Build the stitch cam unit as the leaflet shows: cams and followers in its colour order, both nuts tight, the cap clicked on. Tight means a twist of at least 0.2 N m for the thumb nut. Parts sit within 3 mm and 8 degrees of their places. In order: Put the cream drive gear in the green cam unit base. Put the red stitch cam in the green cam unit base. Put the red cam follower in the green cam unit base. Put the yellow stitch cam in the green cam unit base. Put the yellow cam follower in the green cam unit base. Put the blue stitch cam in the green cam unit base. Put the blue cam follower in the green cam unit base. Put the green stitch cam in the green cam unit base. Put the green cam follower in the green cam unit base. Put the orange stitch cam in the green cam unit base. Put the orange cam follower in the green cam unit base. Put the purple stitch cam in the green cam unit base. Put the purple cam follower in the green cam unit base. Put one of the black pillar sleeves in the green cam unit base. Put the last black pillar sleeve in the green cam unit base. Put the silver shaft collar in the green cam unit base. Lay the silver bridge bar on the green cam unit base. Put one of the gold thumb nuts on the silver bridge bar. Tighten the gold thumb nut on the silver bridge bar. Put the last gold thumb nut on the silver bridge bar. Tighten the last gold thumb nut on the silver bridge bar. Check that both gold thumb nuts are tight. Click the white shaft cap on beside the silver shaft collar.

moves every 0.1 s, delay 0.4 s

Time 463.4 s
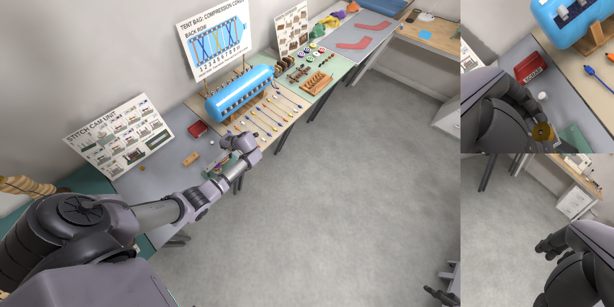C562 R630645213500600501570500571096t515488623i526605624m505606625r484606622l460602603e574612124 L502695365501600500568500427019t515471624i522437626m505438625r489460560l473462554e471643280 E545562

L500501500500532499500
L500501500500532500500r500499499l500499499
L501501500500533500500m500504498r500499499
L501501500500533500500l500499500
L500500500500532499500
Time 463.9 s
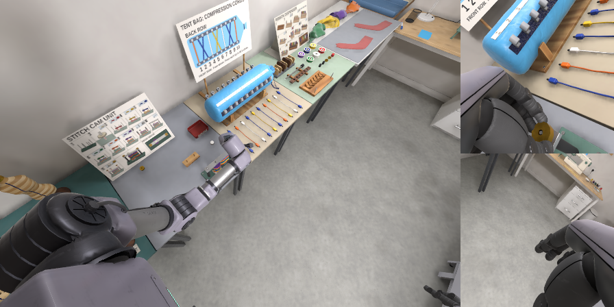C562 R630645213500600501570500571096t515488623i526605624m505606625r484606622l460602603e574612124 L502695365501600499518499402019t515471624i522437626m505438625r488458557l472461552e460648274 E545562

L500500499500532499500
L500500499500532500500
L500500499499532500500t502485496
L500500500499533500500t501487497
L500500500499533499500
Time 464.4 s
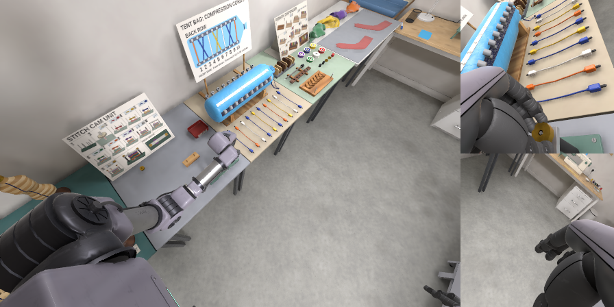C562 R630646213500600501570500571096t515488623i526605624m505606625r484606622l460602603e574612124 L502695365500600500456500410019t515472624i522437626m505439625r488457555l472460551e445650276 E545562

L501500499500533499500t502486496i499510497m500505498
L500500499500532500500t502484496
L500501500500532500500t502486496
L500501500499533500500t502488497i499509498m500504499
L500500500499533500500t502487496m500504498
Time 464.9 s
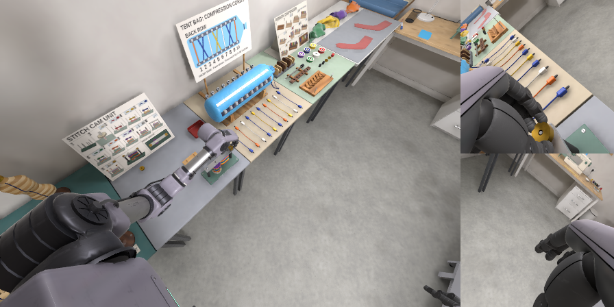C562 R630645213500600501570500571096t515488623i526605624m505606625r484606622l460602603e574612124 L502695365500600499417499444019t515471624i522437626m505438625r488457555l472460551e438647284 E545562

L500500500499532500500t501485496i499510497m500505498
L500500500500532500500t501483495i499511496m500506497
L500500500500532500500t501485496i499510497m500505498
L500500500500533500500t501488497i499509498m500503499
L500500500499532500500
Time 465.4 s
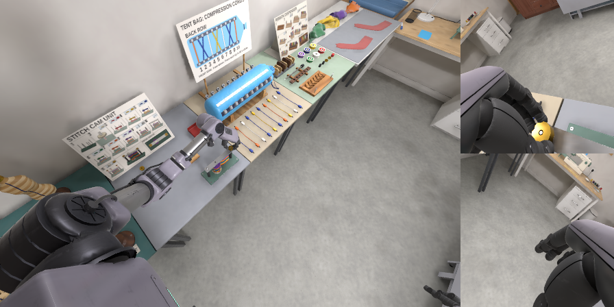C562 R630646213500600501570500571096t515488623i526605624m505606625r484606622l460602603e574612124 L502695365499600500400499504018t515471624i522437626m505439625r488457555l472460551e439640299 E545562

L500500500499531500500t501486496i499510497m500504498
L500501500500526501500t501484496i499511497m500505498
L500501500501519501500t502483495i499512496m500506497
L500500500500511501500
L500500500500504500500
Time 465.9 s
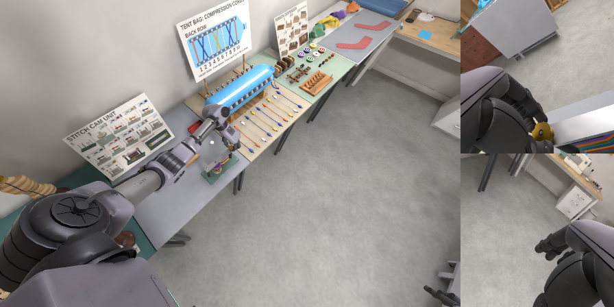C562 R630645213500600501570500571096t515488623i526605624m505606625r484606622l460602603e574612124 L502695365500600500415500552018t515471624i522437626m505439625r488457555l472460551e450633308 E545562

Lt501488497i499509497m500503499
hold
Lt501491498i499507498m500502499
Lt500497499i500502499m500501499
Lt500500499i500500501m500500499
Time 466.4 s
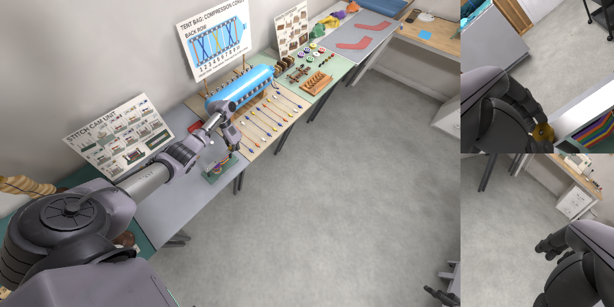C562 R630645213500600501570500571096t515488623i526605624m505606625r484606622l460602603e574612124 L502695365500600500430500571018t515471624i522437626m505439624r488457555l472460551e460626313 E545562

Lt500501500i500499500
Lm500499500
Lt500501500i500499499
Lt500503500i500497500m500497500
Lt500506500i501493500m500492501r500501503l500501502
Lt500508500i501490500m500490501r500501505l500501504
Li501493499m500492501r500501505l500501504
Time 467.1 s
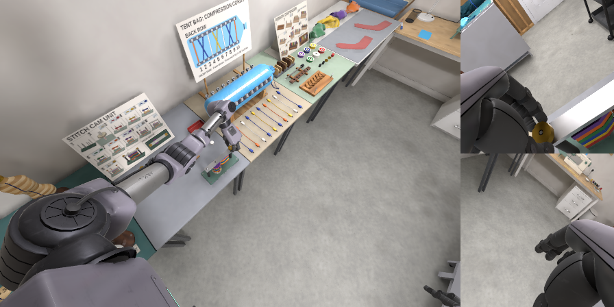C562 R630645213500600501570500571096t515488623i526605624m505606625r484606622l460602603e574612124 L502695365499600500429499571022t515473624i522435626m505437624r488457555l472460551e459626313 E545562

Lt500503500r500501506l500501505
Lm500498500r500501505
L500500500500499500500r500501504l500501503
L500500500500492500500l500501502
L500501500500483500500
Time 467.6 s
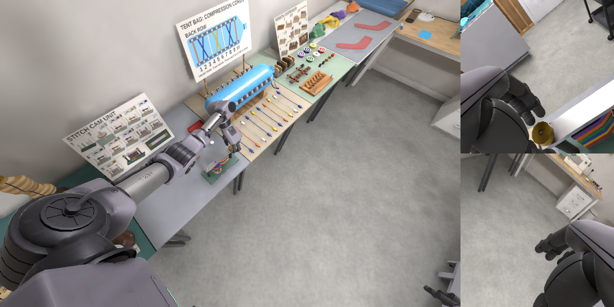C562 R630645213500600501570500571096t515488623i526605624m505606625r484606622l460602603e574612124 L502695365499600500429499571040t515481624i523425626m505427625r488459560l473461555e459626313 E545562

L499501500500472500500r500500501
L499501500500464500500
L499500499500460500500
L500500499500458499500
L500500500500457499500
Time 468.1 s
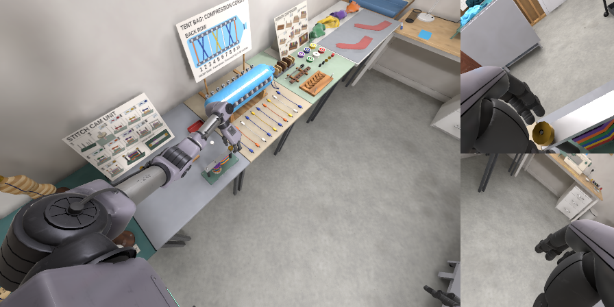C562 R630645213500600501570500571096t515488623i526605624m505606625r484606622l460602603e574612124 L502695365499600500419499558041t515482624i523425625m505426625r489460565l473462559e456629311 E545562

L500500500500458499500
L501501500501458500500
L500501500501458500500
L501501499501458500500
L500500499501458500500
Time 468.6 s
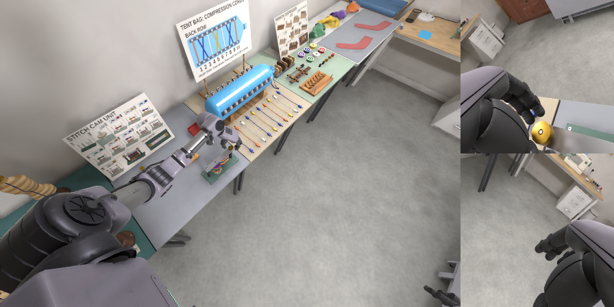C562 R630645213500600501570500571096t515488623i526605624m505606625r484606622l460602603e574612124 L502695365499600498401499484041t515482624i523425625m505426625r489460566l473462559e437642295 E545562

L501500500501459500500
L500500501501458500500
L500501500500458501500
L500501500500459501500
L501500500501458501500
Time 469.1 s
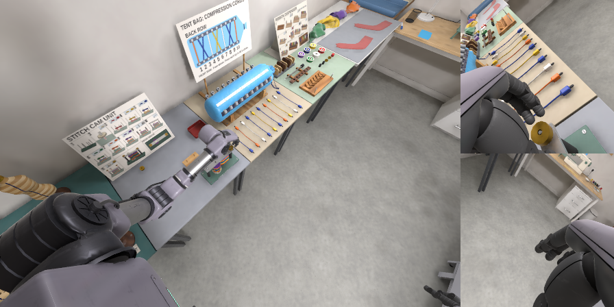C562 R630645213500600501570500571096t515488623i526605624m505606625r484606622l460602603e574612124 L502695365501600499437499422041t515482624i523425625m505426625r489460566l473462559e441649280 E545562

L501500500501458501500
L501500500500458501500
L500500501500458502500
L500500501500459502500
L501500500500460501500
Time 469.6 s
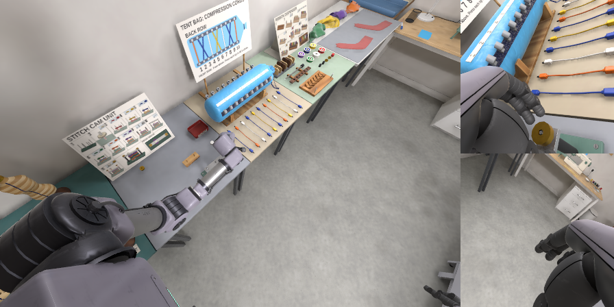C562 R630645213500600500570500571096t515488623i526605624m505606625r484606622l460602603e574612124 L502695365502600499506499400041t515482624i523425625m505426625r489460566l473462559e455649274 E545562

L501500499500467501500
L500499499499475501500
L500500500499486501500
L500500500
hold
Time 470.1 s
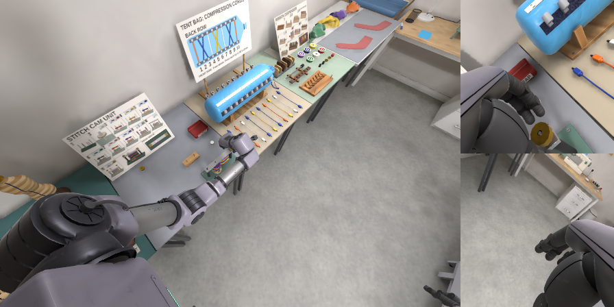C562 R630645213500600501570500571096t515488623i526605624m505606625r484606622l460602603e574612124 L502695365502600500565499424041t515482624i523425625m505426625r489460566l473462559e468645278 E545562

Lt500498500i500501500m500502500
Lt500495500i500504500m500505500
Lt500495500i500504500m500505500
Lt500495500i500504500m500505500
Lt500496500i500504500m500505500
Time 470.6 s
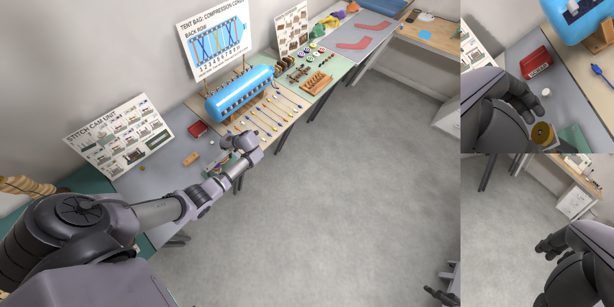C562 R630645213500600501570500571096t515488623i526605624m505606625r484606622l460602603e574612124 L502695365501600500577499436041t515482624i523425625m505426625r489460566l473462559e473642282 E545562

Lt500496500i500504500m500505500
Lt500496500i500504500m500505500
Lt500496500i500504500m500505500
Lt500498500i500504500m500505500
Lt500501500i500504500m500501500
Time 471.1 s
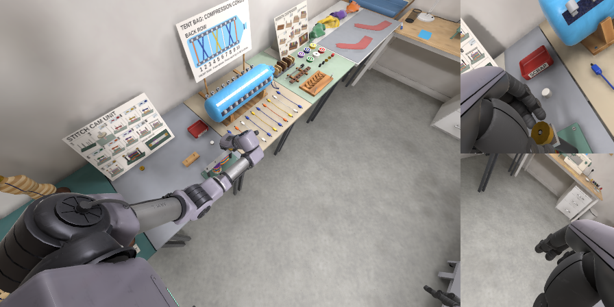C562 R630645213500600501570500571096t515488623i526605624m505606625r484606622l460602603e574612124 L502695365501600500577499436026t515474624i522432625m505434625r489460566l473462559e473642282 E545562

Li500505500m500500499
Lt501494499i500501500m500503499
Lt501488497i500504498m500507497r500500498l500500498
Lt501485497i500505498m500508498r500500497
Lt501487497m500507497l500500497
Li500506498r500500497
L500500500500501500500m500507497r500500497l500500498
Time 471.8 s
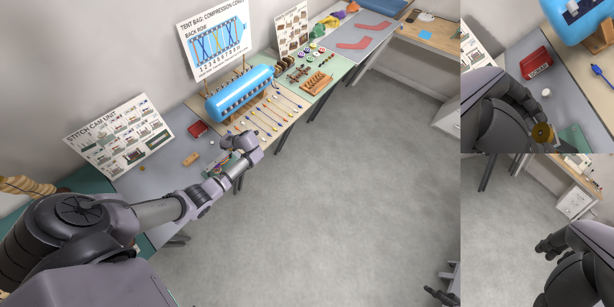C562 R630645213500600501570500571096t515488623i526605624m505606625r484606622l460602603e574612124 L502695365501600500577499436022t515473625i522437626m505437625r489460566l473462559e473642282 E545562

L500500500500507500500t502487496l500500498
L500500500500513500500m500508497r500500497l500500498
L500500500500522500500l500499498
L500500501500529500500t501487496i499507498r500499497l500499498
L500500501500532500500t500486496l500499498
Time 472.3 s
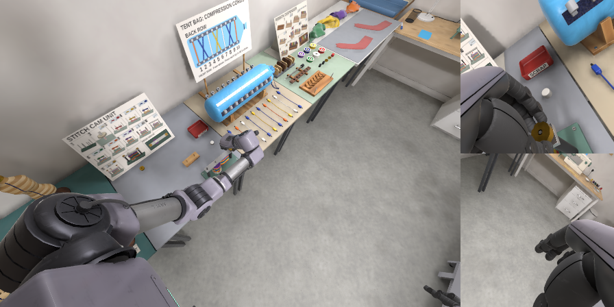C562 R630645213500600501570500571096t515488623i526605624m505606625r484606622l460602603e574612124 L502695365501600500576499435019t514471624i522437625m505438625r489460562l473462556e473642282 E545562

L501500501501532499500r500499498l500499498
L501500500501533499500t500485496r500499498
L501500500500532499500t501484496i499507498m500508497r500499499l500499499
L500500500500532500500r500499499
L500500500500532500500t502483495i499508498
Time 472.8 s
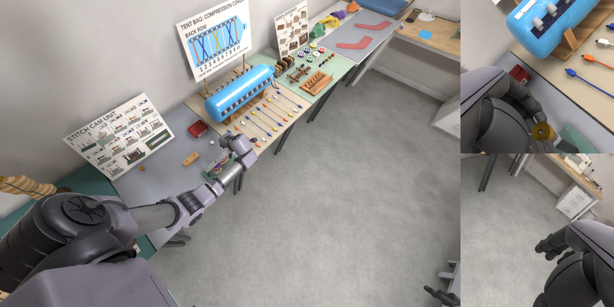C562 R630645213500600501570500571096t515488623i526605624m505606625r484606622l460602603e574612124 L502696365500600499546499411018t516471624i522437625m505439625r488459558l473461553e465646277 E545562

L500500500500533500500m500509496
L500500500500533499500
L500500500500532499500
L500500500500532500500
L501500500500533500500
